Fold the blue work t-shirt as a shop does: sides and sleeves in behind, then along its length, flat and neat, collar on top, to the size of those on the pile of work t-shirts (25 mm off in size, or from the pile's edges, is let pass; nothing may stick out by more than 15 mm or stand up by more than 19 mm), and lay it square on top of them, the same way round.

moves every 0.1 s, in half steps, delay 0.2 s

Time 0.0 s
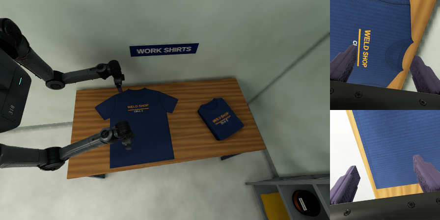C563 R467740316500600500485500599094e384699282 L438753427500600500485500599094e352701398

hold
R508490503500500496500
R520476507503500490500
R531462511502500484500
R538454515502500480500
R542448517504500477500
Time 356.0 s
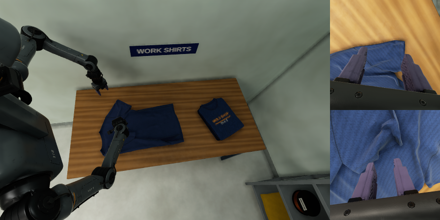C563 R447791354499598518427487567032e445707261 L404763419500600500566500575060e346647423

R483512479499518503500
R482516477497522503477
R483520481498524505500
R483522485498526505494
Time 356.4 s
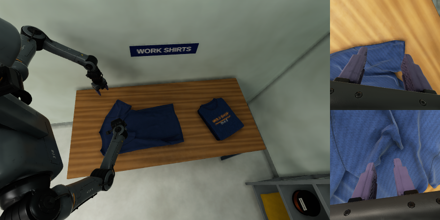C563 R444793350499599517435487575019e442709258 L404763419500600500566500575060e346647423

R486526486498526505500
R485526491498524505500e492500501
R494518496499516503500e516494507
R501504502e535490512
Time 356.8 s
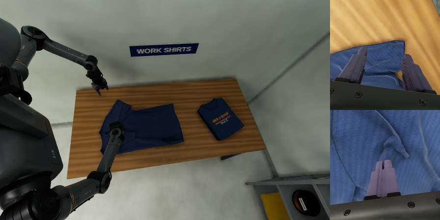C563 R440799347498599515451486586002e439710257 L404763419500600500566500575060e346647423

Re542486513
Re542482517
R498500501e541480520
R500502500500500500495e537480522
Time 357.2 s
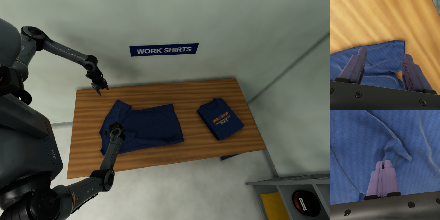C563 R440800347498599515455486588002e447707260 L404763419500600500566500575060e346647423

R499512498499506503500e519486520
R495524498497512503500
R493530499497512503500
R494528500498512501500
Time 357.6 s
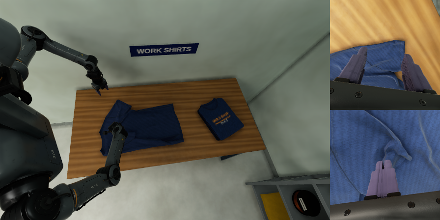C563 R440802347498599515458486590002e451705264 L404763419500600500566500575060e346647423

R498524501
R498518505500502500500
R499514509
R499512509
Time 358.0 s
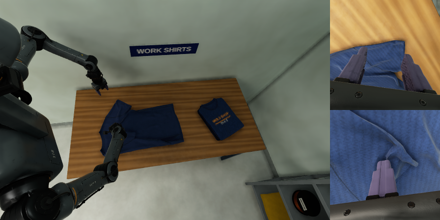C563 R439808347498599513465487593000e448704267 L404763419500600500566500575060e346647423

R497508510
R497506510
R496504510
R496502512503500501500
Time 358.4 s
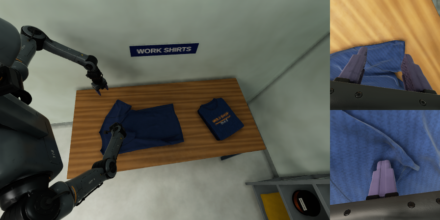C563 R439810349498599513465487593000e446703271 L404763419500600500566500575060e346647423

R495500513
R495500513502500499500
R497500510502500499500
hold
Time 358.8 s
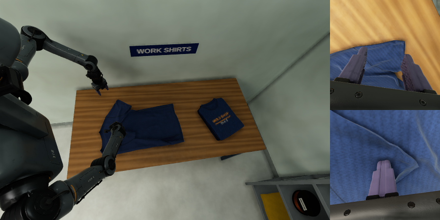C563 R438811351498599515465486593000e444702274 L404763419500600500566500575060e346647423

R501486502
R502468504
R507456501
R511452500499502498500e524504479
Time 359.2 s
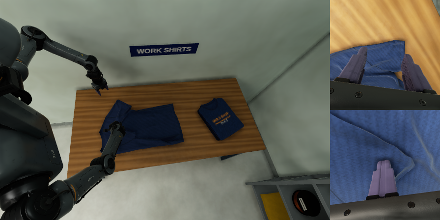C563 R437808353498599515465485592000e446703272 L404763419500600500566500575060e346647423

R515452500498502496500
R522450502498504496514
R530450499498504496508
R538452497500504494510
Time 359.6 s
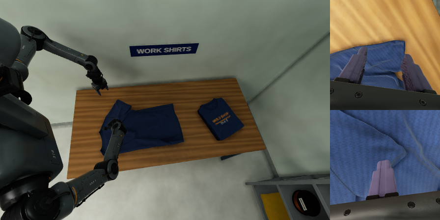C563 R440798353500599515466486593000e450704267 L404763419500600500566500575060e346647423

R544454497500504494500
R552456496498504494517
R559460495498504494500
R560466495498504494506
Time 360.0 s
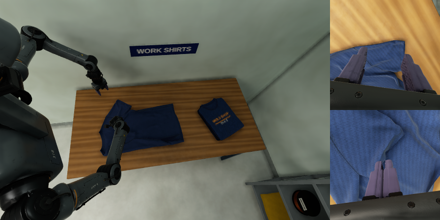C563 R449787352505599515468488594011e454704264 L404763419500600500566500575060e346647423

R562472492498504494500e526490496
R562478492500502494505
R558484494500502496500
R549490493498502496500
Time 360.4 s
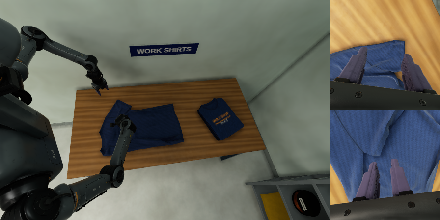C563 R462780351509599513470490595028e459702262 L404763419500600500566500575060e346647423

R531494496499502498500
hold
hold
hold
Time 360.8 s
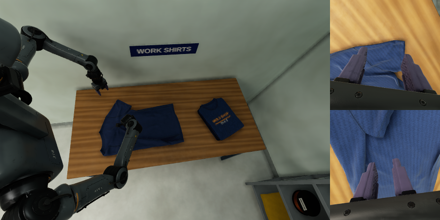C563 R471778350512598513472491595028e462701262 L404763419500600500566500575060e346647423

hold
hold
B501499501
B503497506
B506493514
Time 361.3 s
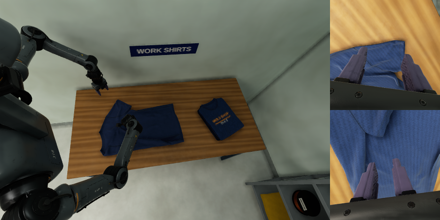C563 R471778350512598513471491595028e462701262 L404763419500600500566500575060e346647423

B509488522
B513483529
B517479537
B520475544
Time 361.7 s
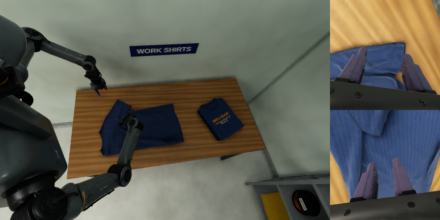C563 R473778353511598514465491593028e469701265 L401763418500600500561500579060e343647418

B523472551
B526469557
B528466562
B531463567
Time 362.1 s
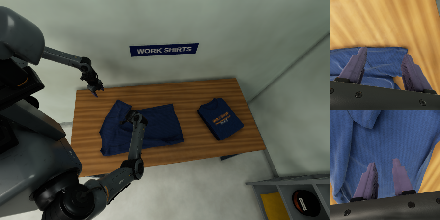C563 R476778361509598515452491587028e485701273 L395763414500600500548500588060e338647405

B533461572
B535460575
B537459578
B537457580
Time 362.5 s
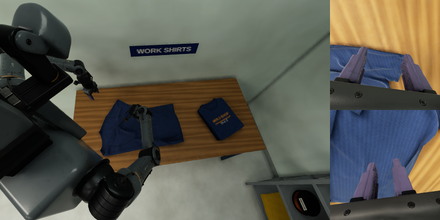C563 R478778373505598517434491574028e506701289 L388763407500600500528500596060e334647386

B538456581
B538456581
B538457582
B538458580
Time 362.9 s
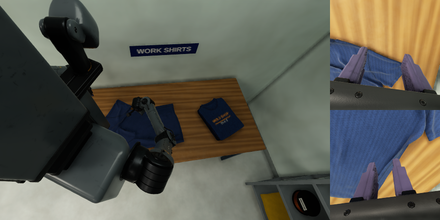C563 R478778387501598517418491556028e526701313 L381763398500600500504500600060e334647364

B537458578
B535459575
B533461572
B531464568
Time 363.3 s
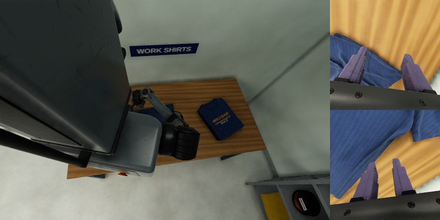C563 R474778400497598517407491534028e538701340 L378763388500600500479500598060e340647344

B529466563
B526469557
B523472551
B520475545
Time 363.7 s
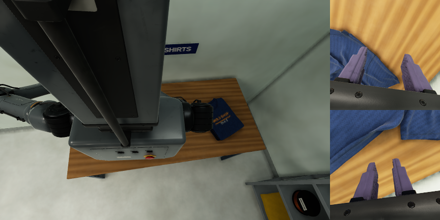C563 R468778410494598516402491516028e543701363 L376763379500600500461500592060e348647328

B517479538
B513484530
B509488522
R499500498 B506492514
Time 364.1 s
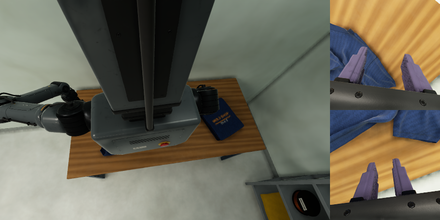C563 R464778415492598515400491504028e544701378 L376763374500600500450500587060e354647320

B503496507
hold
hold
hold
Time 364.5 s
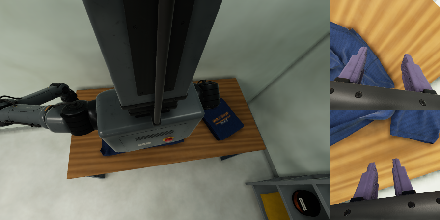C563 R462778416491598515400491501028e544701381 L376763372500600500448500585060e356647318

hold
R512494497499492498500 L505504507
R526490496498484496505 L512508513502498499500
R537488496498480494500 L517510519
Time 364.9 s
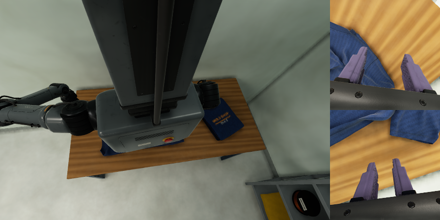C563 R463777416491599514400491498028e544701381 L376763372500600500448500585060e356647318

R540486492496478495503 L517510521501498502500
R542484491496476495500 L518510523503496501500
R546484492498474494504 L520512522502496499503
R549484488497472493500 L522514523502496499500
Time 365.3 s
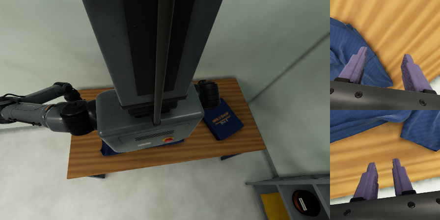C563 R472774414492599511402494482033e550702380 L380765377500600502446499584060e357650322

R552482490497470493500e522494512 L522514528
R547482489495470493500e534472547 L522514528503498501500
R548482491495472493503e543444578 L522512528503496501503
R556482488496470491500e548434580 L522512528503496501495
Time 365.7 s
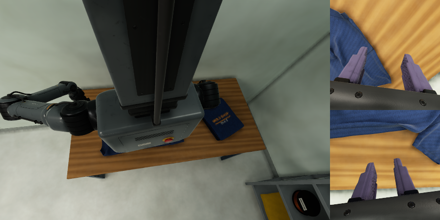C563 R483770412495600508408498460032e557700385 L385769383500600503444498583063e359653328

R561484486494466492500e549436566 L525514529503496501500
R564484482493464492500e547442552 L527518530504496498500
R567482483494464492503e545448540 L529518534504496498504
R566484482494464492500e543454530 L527516534503496501500
